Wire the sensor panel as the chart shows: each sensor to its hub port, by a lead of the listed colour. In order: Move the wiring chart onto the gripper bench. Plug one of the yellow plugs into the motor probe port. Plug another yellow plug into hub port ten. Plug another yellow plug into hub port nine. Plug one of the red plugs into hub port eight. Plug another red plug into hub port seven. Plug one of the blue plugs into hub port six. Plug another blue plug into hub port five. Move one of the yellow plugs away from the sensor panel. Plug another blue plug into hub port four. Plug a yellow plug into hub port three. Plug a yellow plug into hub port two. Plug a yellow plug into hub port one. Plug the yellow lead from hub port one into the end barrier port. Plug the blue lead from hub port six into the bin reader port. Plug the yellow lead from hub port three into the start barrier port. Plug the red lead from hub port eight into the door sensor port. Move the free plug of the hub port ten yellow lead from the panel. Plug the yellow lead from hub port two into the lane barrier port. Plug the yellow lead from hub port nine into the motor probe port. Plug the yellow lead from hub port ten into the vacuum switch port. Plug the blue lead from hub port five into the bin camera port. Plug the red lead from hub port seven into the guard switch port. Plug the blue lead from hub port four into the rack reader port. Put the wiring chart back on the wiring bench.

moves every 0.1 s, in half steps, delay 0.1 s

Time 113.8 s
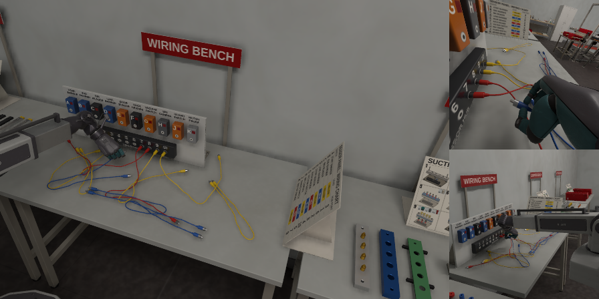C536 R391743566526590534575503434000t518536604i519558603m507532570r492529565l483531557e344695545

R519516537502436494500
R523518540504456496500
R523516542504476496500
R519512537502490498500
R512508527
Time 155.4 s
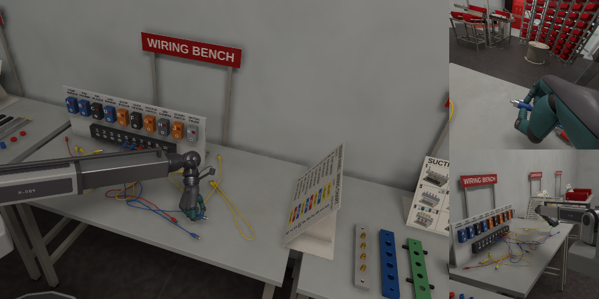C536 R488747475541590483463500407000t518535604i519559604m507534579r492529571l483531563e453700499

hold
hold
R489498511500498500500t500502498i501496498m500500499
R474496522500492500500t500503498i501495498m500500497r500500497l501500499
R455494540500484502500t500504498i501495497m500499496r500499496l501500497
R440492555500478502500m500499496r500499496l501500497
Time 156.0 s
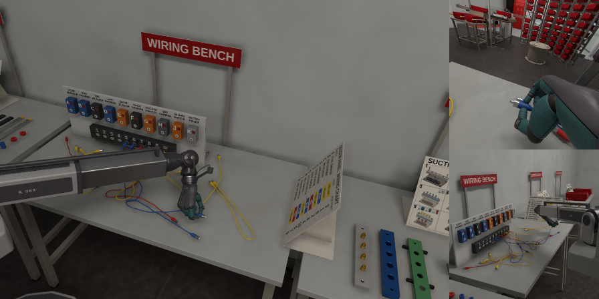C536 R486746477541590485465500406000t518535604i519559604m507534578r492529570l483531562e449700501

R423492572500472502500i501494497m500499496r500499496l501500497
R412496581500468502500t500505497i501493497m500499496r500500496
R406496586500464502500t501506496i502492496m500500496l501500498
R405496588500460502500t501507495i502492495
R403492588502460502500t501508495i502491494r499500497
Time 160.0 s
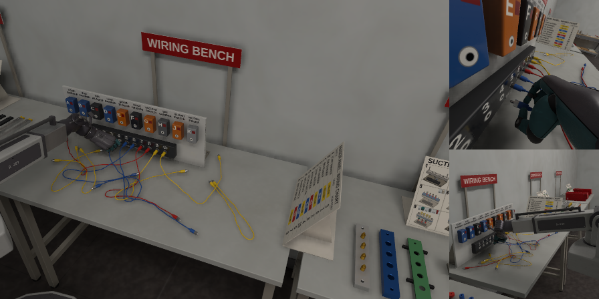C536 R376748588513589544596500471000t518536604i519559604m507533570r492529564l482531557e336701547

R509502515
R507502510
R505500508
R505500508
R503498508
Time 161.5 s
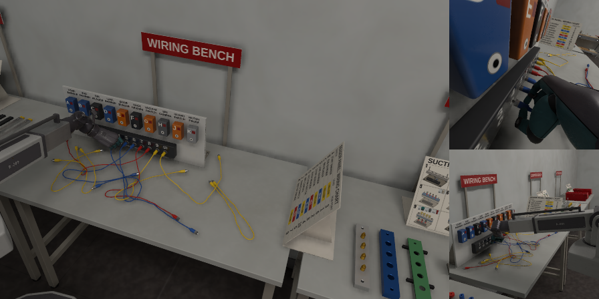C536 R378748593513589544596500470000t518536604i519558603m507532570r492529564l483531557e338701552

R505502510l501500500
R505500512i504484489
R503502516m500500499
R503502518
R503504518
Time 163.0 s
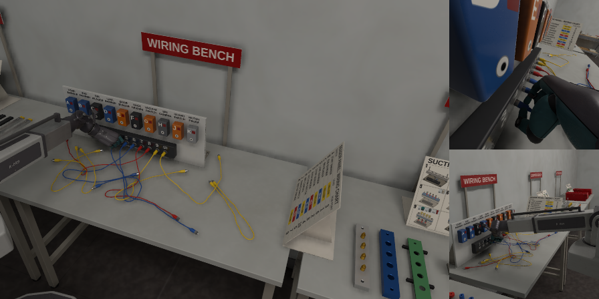C536 R378748594513589544596500470000t518536605i519558603m507532569r492529564l483531557e338701553

Rt499499500r500500501l500500501
Rt499498500i500499500r500500501l500500501
R500502496t500497499i500502500
R497496488t499492499i499506501m500500504r500500503l500500502
R494486476t500493500i498509501m500501507r499501507l500500508
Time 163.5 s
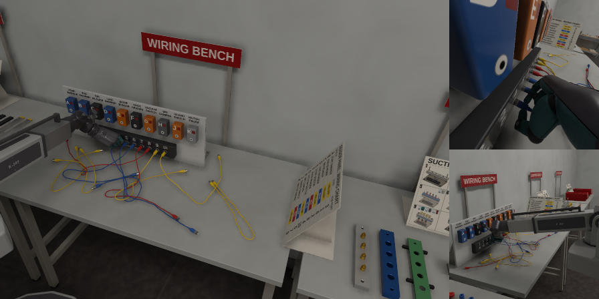C536 R378748594513589544596500471000t517533604i519561604m507532569r492529565l482531557e338701553

R489474465m500502509r499501505l500500506
R483466457500502500500t501499500i499503501m500502507r499501504l500501506
R467464458500510502500r500501503
R449470468502518506500m500501503r500501503
R423492488505532510500i500499500m500501503r500501503l500501502
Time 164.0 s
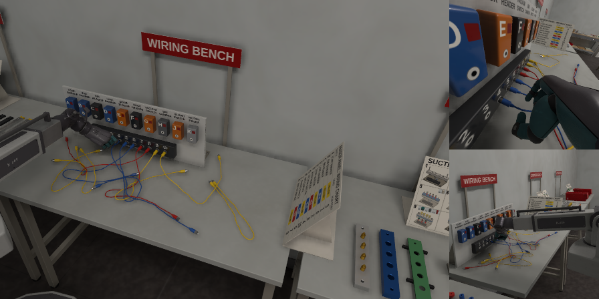C536 R371740584515589544594501466009t517527604i517569605m507534579r492530573l482531564e333695545

R404516505505542514500r500501503l500501502
R409530513503540512500m499501503r500500504l500501505
R427536512501534510500m499501503l500501505
R451532510501524508500
R472522506500514506500m500501503
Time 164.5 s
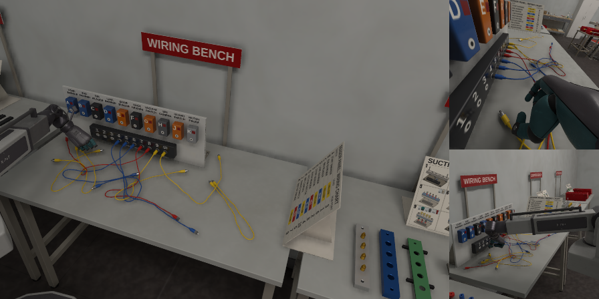C536 R350745584521589541578511438009t518527604i517568605m506536584r492531578l482532569e315696553

R488512503498506504500
R498504502
Rm500500501
Rm500500501
R502502502
R509512511
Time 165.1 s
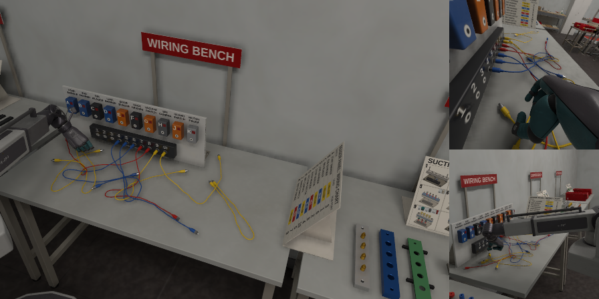C536 R347747585521589540575512435010t517528604i517568605m506536586r492531578l482533570e313697556

R518524523
R525540534
R527550538
R520550531502498500500
R514544519
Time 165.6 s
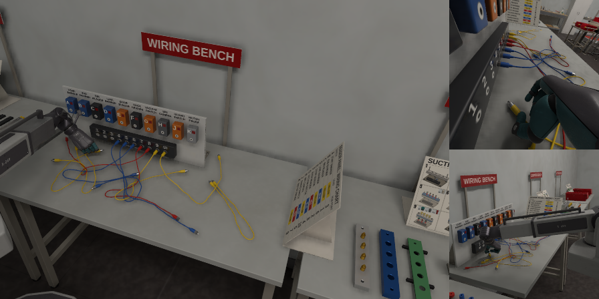C536 R351755592520589540575512435010t517528604i517568605m506536587r492531578l482533570e316704563

R507532508
R504522502500500500500
hold
R500510500t500502500i500500502
Rt500505500i500498502
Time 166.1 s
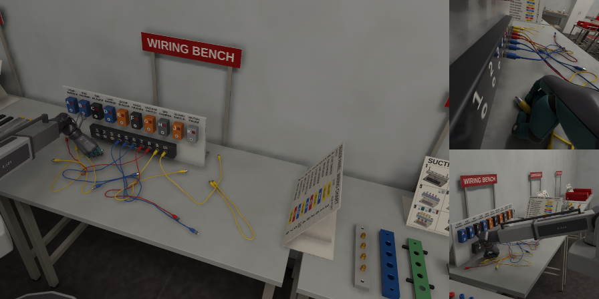C536 R353762594521589541576512436008t517528604i518566603m506536587r492531578l482533570e317711565

Ri500498502
Rt500504500i500497502
Rt500503500i500497502
Rt500501500i500497501
Rt500500499i499501501r500500499
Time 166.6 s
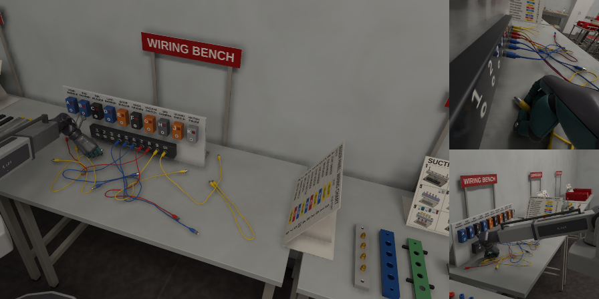C536 R353763594521589540576512436001t517532604i519561603m506536587r492531578l482533570e317711565

Rt500503497i500497499m500499496r500499496l501499497
Rt500505497m500498496
Ri500496500m500498496r500499496l502499496
Rt500504499m500498496r500499496l502500496
Rm500498496r500499496l502500496
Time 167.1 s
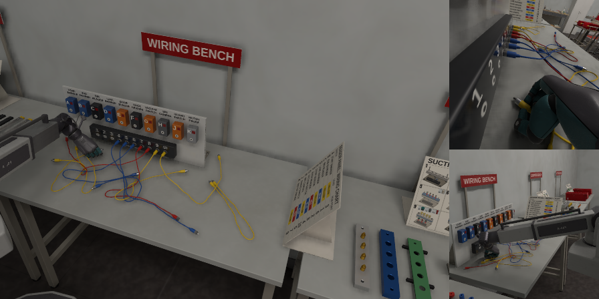C536 R353763594521589541576512436000t517534603i519559602m506534583r492530575l483532567e317711565

Rt501504498i501496499m500499496r500499496l501499496
R500502500t501505498m500499496r500499496l500499496
R502500500m500499496r500499496l500499496
R502494500m500499496r500499496
R502488500m500499496r500499496l500500497
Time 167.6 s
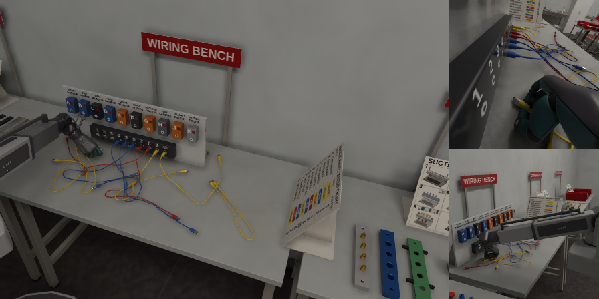C536 R352762594520589541576512436000t518535604i519560603m507533577r492529570l483531560e317711565

R504476498t500503498i500496499r500500497l500501499
R506468498t500501499i500497499m500501499r500501499l500501502
R504456502m500501502l500500504
R502448506m500501503r499501501l500500504
R502450504m500501504r499501501l500500504
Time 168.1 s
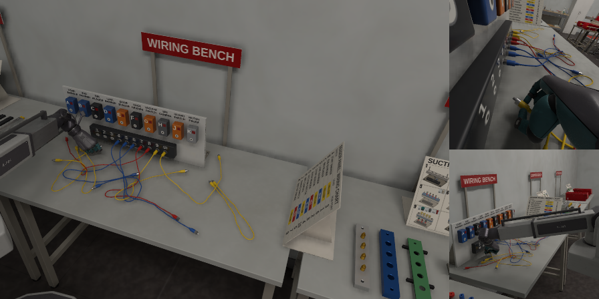C536 R353755594520589541576512436000t518535604i519560604m507532574r492529567l483531559e318705565

R502458502t500502499i500497499r499501501
R502476500
hold
hold
hold
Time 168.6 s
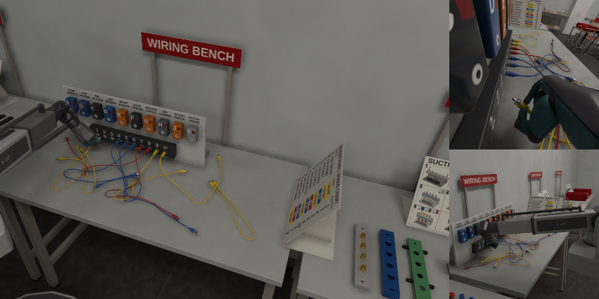C536 R353747594520589541576512436000t518535604i519559604m507533577r491530570l482531562e318697565

hold
R502496494504508500500
R503492488508518497500
R507488481516530495500
R510486475521538492500
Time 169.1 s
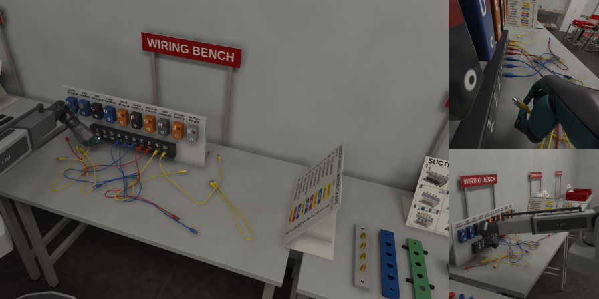C536 R353746593524588542572513431000t518535604i519559604m507533577r491530570l482531562e317697564

R513488467523536490500
R517492463521524488500
R523498466507492491500
R526504472490458495500
R527514480476438496500
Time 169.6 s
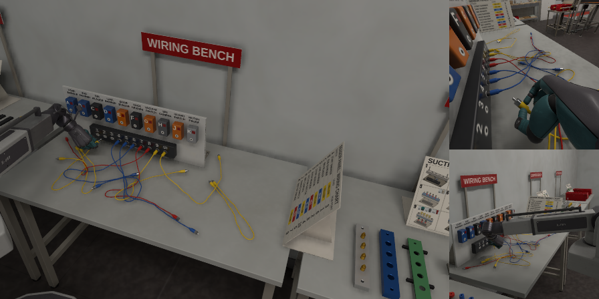C536 R357743585539577550558521422000t518535604i519559604m507533577r491530570l482531562e317697556

R525520488469432494500i501497498
R524524494471436494500t500503498i501496497r500500499l501500501
R522524502475446494500m500500499r500500498l501500500
R521520516484464495500t500504498i501496498m500500497r500500496l501500499
R518514529492480497500i501496498m500499496l501500498
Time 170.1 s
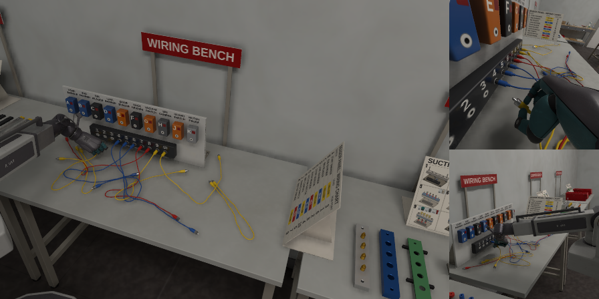C536 R363749583516588545592503462000t518535604i519558603m507533577r492530570l483531562e324701543

R516508531m500499496r500499496l501500497
R512504523t500502498i500498499m500500499r500500497l501500499
R507502513m500500502r500500499l501500502
Rm500501503r500500501l501500503
Rm500501503r500500502l501500504
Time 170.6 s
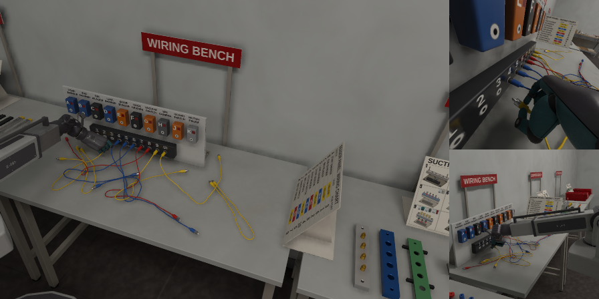C536 R365751589514589543595500470000t518536605i519558603m507533574r492529567l483531559e327703548

hold
hold
R507498508
R512498519
R514498525m500500502r499500500l500501502
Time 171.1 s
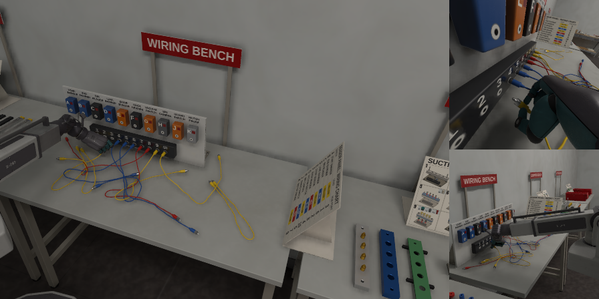C536 R366751590514589543595500470000t518536604i519559603m507534577r492529570l483531562e327703549

R512496527
R510496521
R507500515
R505500510
R505500508
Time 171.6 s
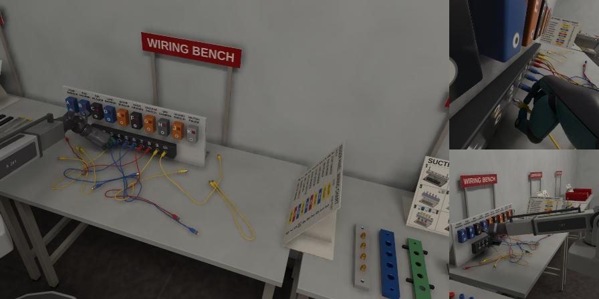C536 R368750596514589543595500470000t518536604i519559603m507533578r491529571l482531563e330703555

R504498506
R504492504500498500500t500503498i500497499m500500499r500500498l501500500
R502488502i500496499m500500498r500500497l501500499
R500486500t501504498m500500497l501500498
R500488500i501495498m500499496r500499496l501500498
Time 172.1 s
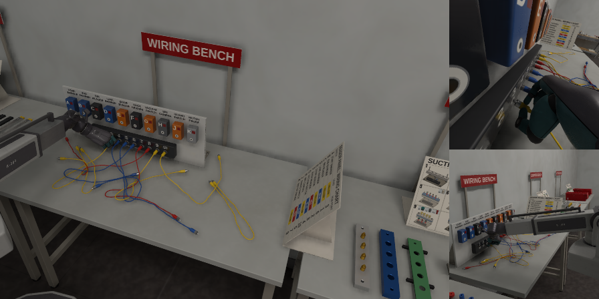C536 R368749596514589543596500470000t517536604i519558603m507533577r492530570l483531562e330702556

Rt501505497m500499496r500499496l501500497
Rt501503498i501496498r500500496
Rt500503498i500497498m500500499l501500500
Rm500500501r500501499l501500502
hold
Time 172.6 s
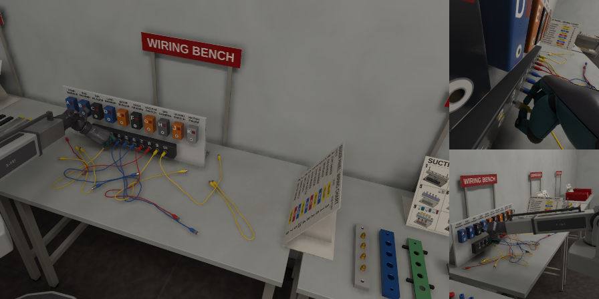C536 R368747596514589543596500471000t518536605i519558604m507533573r492529566l483531559e329701555

Rt500502498m500500503r500500501l501500503
Rm500501503r499500501l500500503
Rm500501503r499500501l500500503
Rr500500501
hold
